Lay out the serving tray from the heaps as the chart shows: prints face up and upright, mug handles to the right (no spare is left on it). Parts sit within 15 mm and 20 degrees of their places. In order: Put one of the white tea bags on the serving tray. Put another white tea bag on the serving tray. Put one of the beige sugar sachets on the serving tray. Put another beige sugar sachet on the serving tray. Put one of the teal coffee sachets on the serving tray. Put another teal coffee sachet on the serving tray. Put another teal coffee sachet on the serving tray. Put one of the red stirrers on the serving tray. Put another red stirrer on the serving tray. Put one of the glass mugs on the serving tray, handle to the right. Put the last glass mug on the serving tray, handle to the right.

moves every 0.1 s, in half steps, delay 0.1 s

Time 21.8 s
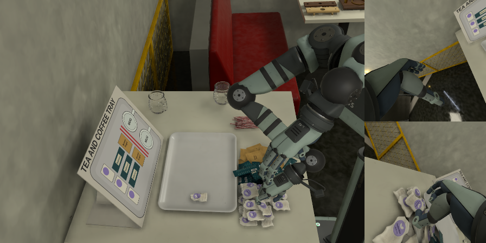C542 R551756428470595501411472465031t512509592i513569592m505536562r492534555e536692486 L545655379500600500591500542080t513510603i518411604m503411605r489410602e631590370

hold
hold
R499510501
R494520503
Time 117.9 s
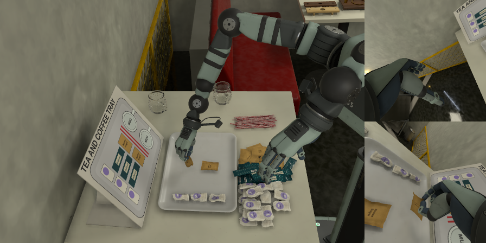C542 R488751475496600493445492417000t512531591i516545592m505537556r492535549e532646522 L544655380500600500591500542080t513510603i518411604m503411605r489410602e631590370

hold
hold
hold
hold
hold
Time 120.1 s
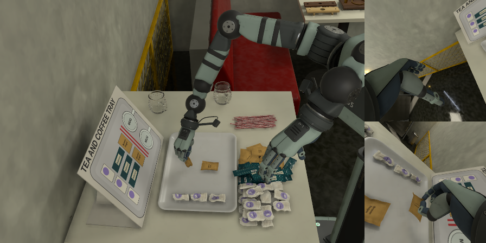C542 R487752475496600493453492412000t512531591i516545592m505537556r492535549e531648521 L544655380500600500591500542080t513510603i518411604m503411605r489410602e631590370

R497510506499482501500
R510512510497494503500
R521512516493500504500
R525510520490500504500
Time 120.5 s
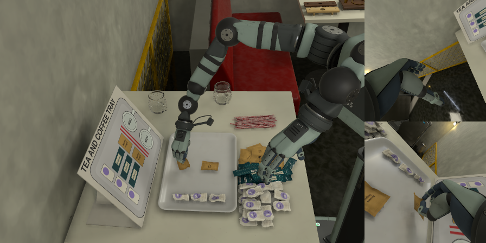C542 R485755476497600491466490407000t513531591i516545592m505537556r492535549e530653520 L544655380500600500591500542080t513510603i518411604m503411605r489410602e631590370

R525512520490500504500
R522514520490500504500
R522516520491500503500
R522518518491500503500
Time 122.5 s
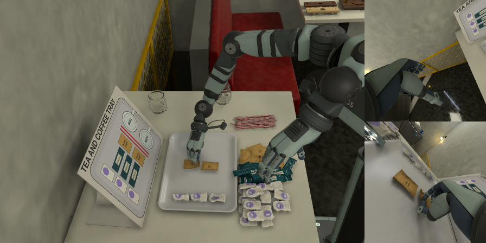C542 R496767486490596473467471410000t513531591i516545592m505537556r492535549e536670530 L544655380500600500591500542080t513510603i518411604m503411605r489410602e631590370

hold
hold
hold
hold
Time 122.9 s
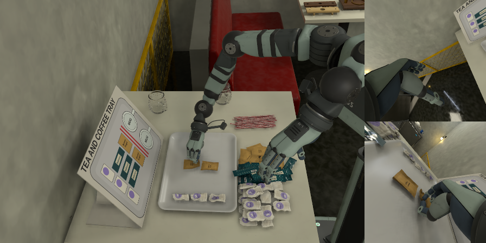C542 R496767486490596473467471410000t513531591i516545592m505537556r492535549e536670530 L544655380500600500591500542080t513510603i518411604m503411605r489410602e631590370

hold
hold
hold
hold
hold
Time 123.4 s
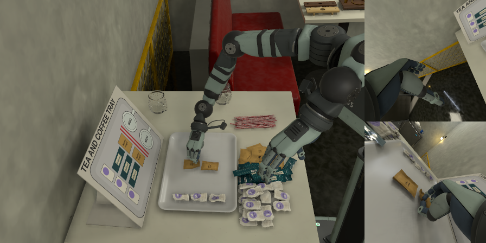C542 R496767486490596473467471410000t513531591i516545592m505537556r492535549e536670530 L544655380500600500591500542080t513510603i518411604m503411605r489410602e631590370

hold
hold
hold
hold
hold
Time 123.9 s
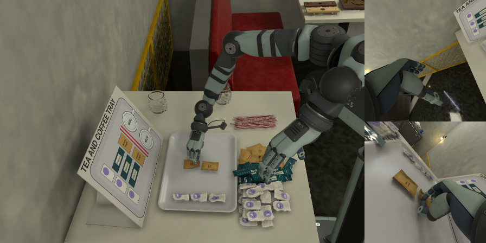C542 R496767486490596473467471410000t513531591i516545592m505537556r492535549e536670530 L544655380500600500591500542080t513510603i518411604m503411605r489410602e631590370

hold
hold
hold
hold
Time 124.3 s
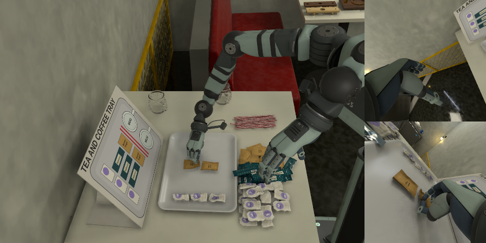C542 R496767486490596473467471410000t513531591i516545592m505537556r492535549e536670530 L544655380500600500591500542080t513510603i518411604m503411605r489410602e631590370

hold
hold
hold
hold
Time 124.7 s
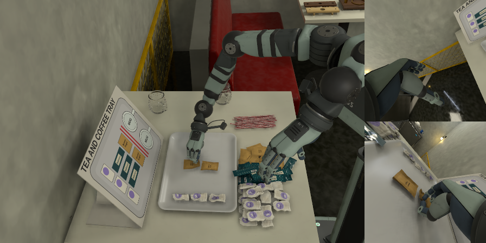C542 R496767486490596473467471410000t513531591i516545592m505537556r492535549e536670530 L544655380500600500591500542080t513510603i518411604m503411605r489410602e631590370

hold
hold
hold
hold
Rt502504498i501497498m500500501r500500501
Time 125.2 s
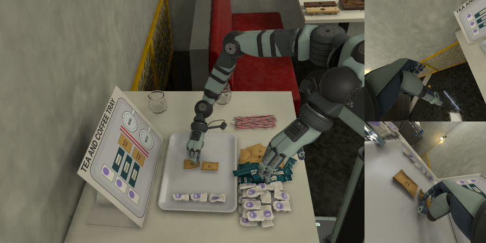C542 R496767486490596473467471410000t513531591i516545592m505537556r492535549e536670530 L544655380500600500591500542080t513510603i518411604m503411605r489410602e631590370

Rt502499499i500503499m500499503r500499504
Rt502495499i499508499m500500506r500499506
Rt502494499i499509500
hold
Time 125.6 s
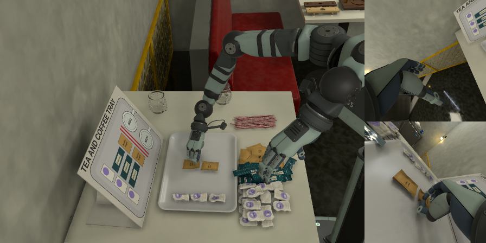C542 R496767486490596473467471410001t514529591i515549591m505536560r492534554e536670530 L544655380500600500591500542080t513510603i518411604m503411605r489410602e631590370

Rt500497500m500500502
hold
R503496500
R503484500e503490511
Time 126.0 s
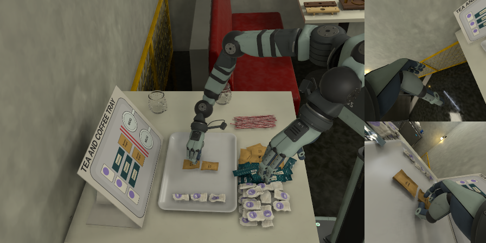C542 R496767486490596473467471410007t515525590i515554592m505536562r492534555e536670530 L544655380500600500591500542080t513510603i518411604m503411605r489410602e631590370

R501466499t500499500i500501500
R507450496t499495500i499504500
R517442495t499492500i499508500
R541452485507494499500t499491501i499509499
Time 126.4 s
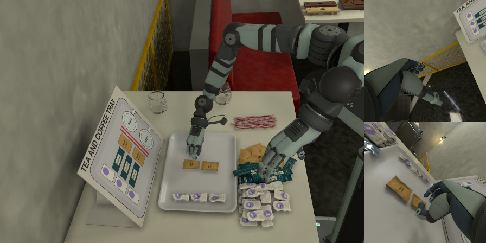C542 R496760485490596473467471410011t514523590i515556592m505536562r492534555e536664533 L544655380500600500591500542080t513510603i518411604m503411605r489410602e631590370

R570470475514486498500
R589484468517482498500t500497500
R598490467518480499500
R603494469520480498500
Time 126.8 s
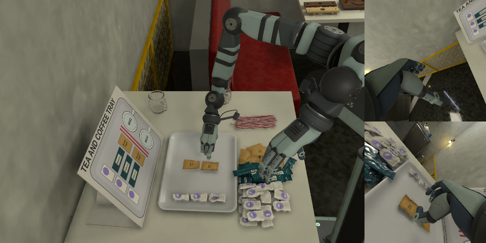C542 R512754480493598481476480405022t514515591i514564591m505536562r492534555e536650533 L544655380500600500591500542080t513510603i518411604m503411605r489410602e631590370

R603494469518480496500
R601494467517480498500
R600494469517480498500
R600494469518482499500
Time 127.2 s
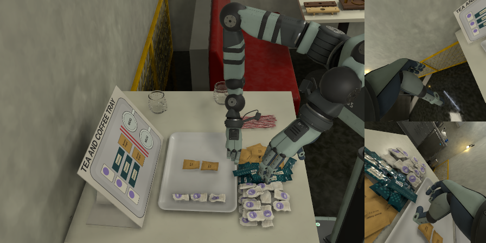C542 R534753473497600494491494401022t514515591i514564591m505536562r492534555e533643525 L544655380500600500591500542080t513510603i518411604m503411605r489410602e631590370

R601492467518482499500
R597494468517482498500
R588498471517482498500
R570510478511486497500
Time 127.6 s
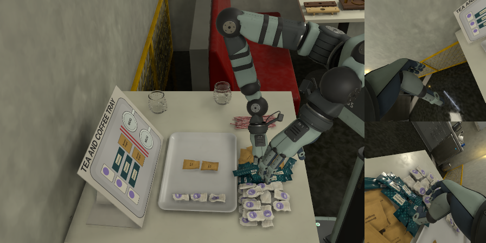C542 R555752467498600508504508400022t514515591i514564591m505536562r492534555e530641512 L544655380500600500591500542080t513510603i518411604m503411605r489410602e631590370

R547526486507492499500
R524534494
R507534499
R500524500
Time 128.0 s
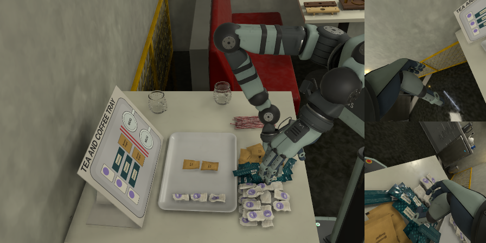C542 R563758464498599513510513401022t514515591i514564591m505536562r492534555e527647502 L544655379500600500591500542080t513510603i518411604m503411605r489410602e631590370

R500512500
hold
R503500500
hold
hold
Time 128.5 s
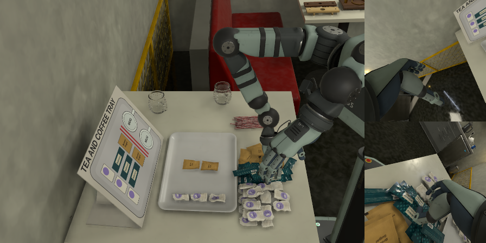C542 R563760464498599512510512401022t514515591i514564591m505536562r492534555e527651501 L544655380500600500591500542080t513510603i518411604m503411605r489410602e631590370

hold
hold
hold
hold
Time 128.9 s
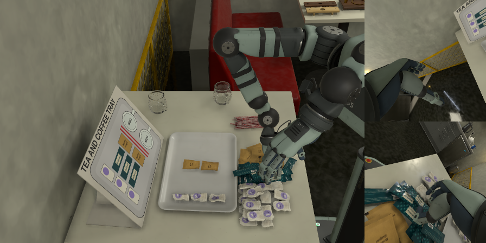C542 R563760464498599512510512401022t514515591i514564591m505536562r492534555e527651501 L544655380500600500591500542080t513510603i518411604m503411605r489410602e631590370

hold
hold
hold
hold
hold
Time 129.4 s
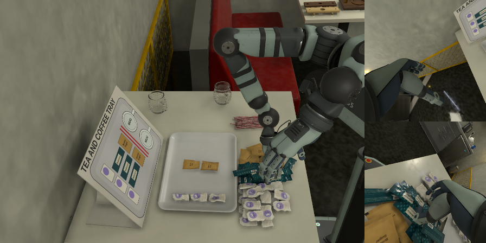C542 R563760464498599512510512401022t514515591i514564591m505536562r492534555e527651501 L544655380500600500591500542080t513510603i518411604m503411605r489410602e631590370

hold
hold
hold
hold
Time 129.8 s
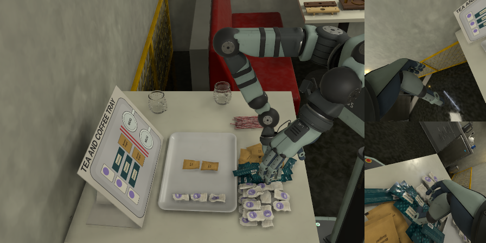C542 R563760464498599512510512401022t514515591i514564591m505536562r492534555e527651501 L544655380500600500591500542080t513510603i518411604m503411605r489410602e631590370

hold
hold
hold
hold
hold
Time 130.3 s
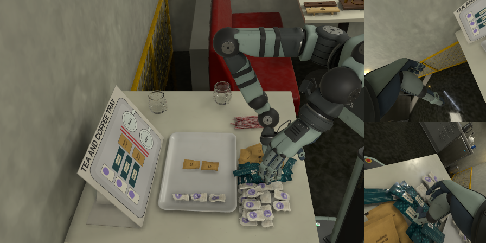C542 R563760464498599512510512401022t514515591i514564591m505536562r492534555e527651501 L544655380500600500591500542080t513510603i518411604m503411605r489410602e631590370

hold
hold
hold
hold
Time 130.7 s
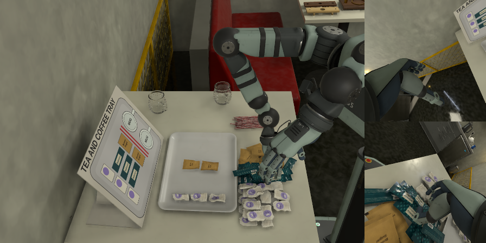C542 R563760464498599512510512401022t514515591i514564591m505536562r492534555e527651501 L544655380500600500591500542080t513510603i518411604m503411605r489410602e631590370

hold
hold
hold
hold
hold
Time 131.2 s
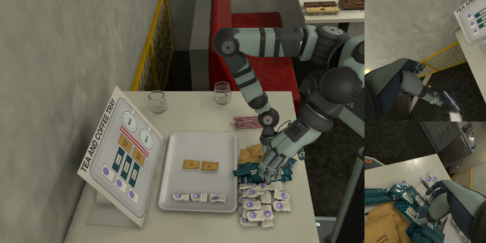C542 R563760464498599512510512401022t514515591i514564591m505536562r492534555e527651501 L544655380500600500591500542080t513510603i518411604m503411605r489410602e631590370

hold
hold
hold
hold
hold
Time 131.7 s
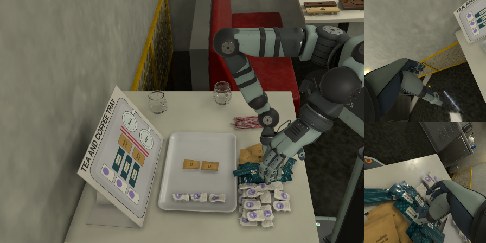C542 R563760464498599512510512401022t514515591i514564591m505536562r492534555e527651501 L544655380500600500591500542080t513510603i518411604m503411605r489410602e631590370

hold
hold
hold
hold
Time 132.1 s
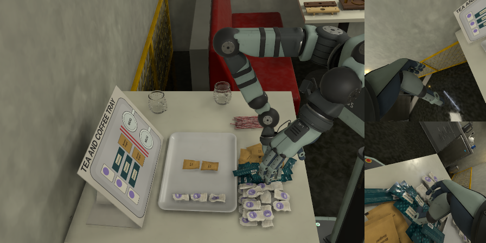C542 R563760464498599512510512401022t514515591i514564591m505536562r492534555e527651501 L544655380500600500591500542080t513510603i518411604m503411605r489410602e631590370

hold
hold
hold
hold
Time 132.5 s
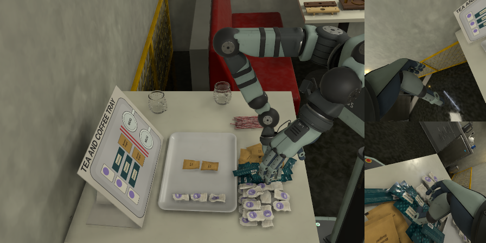C542 R563760464498599512510512401022t514515591i514564591m505536562r492534555e527651501 L544655380500600500591500542080t513510603i518411604m503411605r489410602e631590370

hold
R494504500493506498500t500502500i500498501
R487508501487512498500t500505500i500496501
R484510504484516498500i500495500
R486510502484516498500i500495500
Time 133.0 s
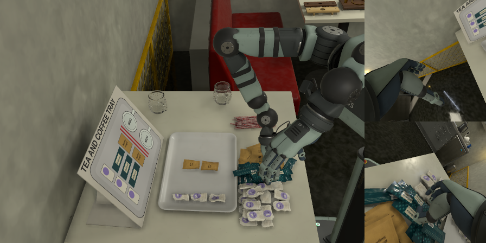C542 R561761464499600508505508400020t514517591i514562592m505536562r492534555e527654506 L544655379500600500591500542080t513510603i518411604m503411605r489410602e631590370

R492514500t500499500i500499500
R499516499496502501500t500500499i500497499m500500499r500500499
R500518497t500498500i500499500m500501500r500499500
R501516499t500501500i500499500m500501500e501518501
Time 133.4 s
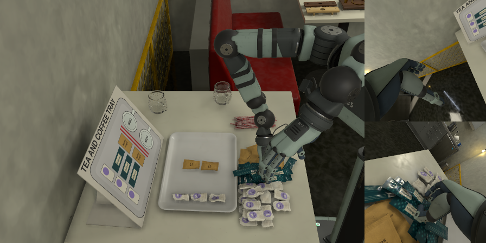C542 R559764464500600500498500400016t514519590i514559592m505536562r492534555e528659511 L544655380500600500591500542080t513510603i518411604m503411605r489410602e631590370

R503510500t500502500i500498500m500500499e500508503
Rt500501500i500501500m500499500e500502500
Rt501501500i500501500r500501500
Rt500501500i500499500m500500501
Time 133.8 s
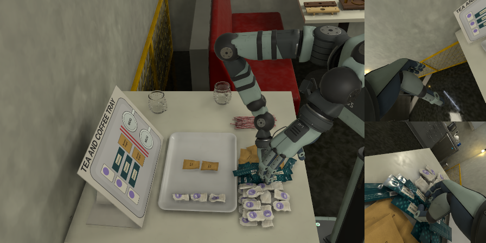C542 R559767464500600500498500400014t514520590i514557591m505537562r492533555e528662512 L544655380500600500591500542080t513510603i518411604m503411605r489410602e631590370

Rt501505500i501495500
hold
Ri500495500
Rt500502500i500495500
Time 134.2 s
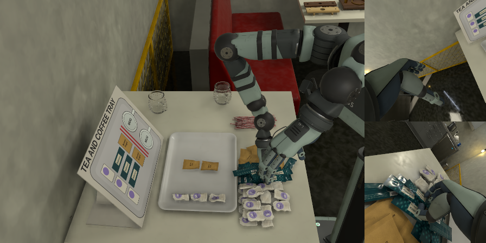C542 R559767464500600500498500400009t514524590i515554591m505536563r492534555e528662511 L544655380500600500591500542080t513510603i518411604m503411605r489410602e631590370

Rt500502500i500495500
Rt500502500i501495500
Rt500503500i501495500
Rt500503500i501495500
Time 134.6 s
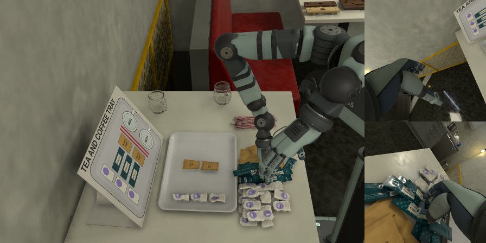C542 R559767464500600500498500400004t515526590i515549592m505537563r492534555e528662511 L544655380500600500591500542080t513510603i518411604m503411605r489410602e631590370

Rt500503500i501495500
Rt500504500i500495499
Rt500504500i500495499
Rt500504500i501496499
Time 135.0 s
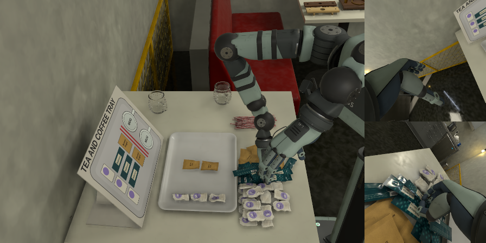C542 R559767464500600500498500400000t515530591i516543592m505537563r492534555e528662511 L544655380500600500591500542080t513510603i518411604m503411605r489410602e631590370

Rt500504500i501497499
Rt500505500
Rt500505499
Rt500501499i500499499
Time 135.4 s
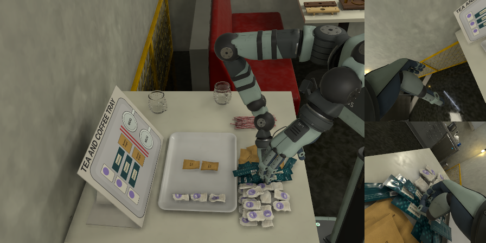C542 R559767464500600500498500400000t515532592i517541592m505537563r492534555e528662511 L544655380500600500591500542080t513510603i518411604m503411605r489410602e631590370

Rt500504497i500496497m500500499r500500499
Rt500505496i500494496m500500497r500500497
hold
Rm500500497
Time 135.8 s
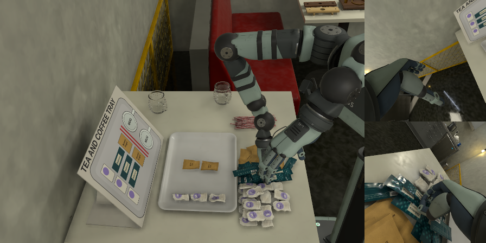C542 R559767464500600500498500400000t515533591i517542592m505537562r492534554e528662511 L544655380500600500591500542080t513510603i518411604m503411605r489410602e631590370

Rm500500497r500500498
Rr500500498
Rm500500497r500500498
Rr500500498
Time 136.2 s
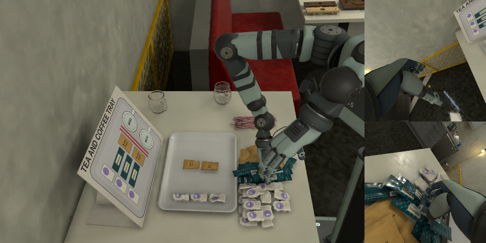C542 R559767464500600500498500400000t514533591i518541592m505537558r492534551e528662511 L544655380500600500591500542080t513510603i518411604m503411605r489410602e631590370

Rm500500497r500501498
hold
Rm500501498
Rr500501499
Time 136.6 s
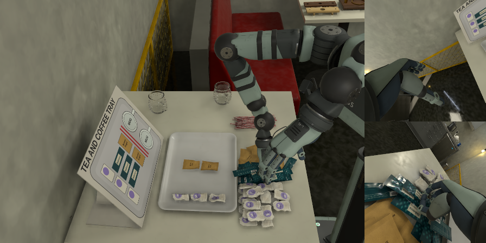C542 R559767464500600500498500400000t514532591i518541591m505537555r492535549e528662511 L544655380500600500591500542080t513510603i518411604m503411605r489410602e631590370

hold
hold
Rt501504498
hold
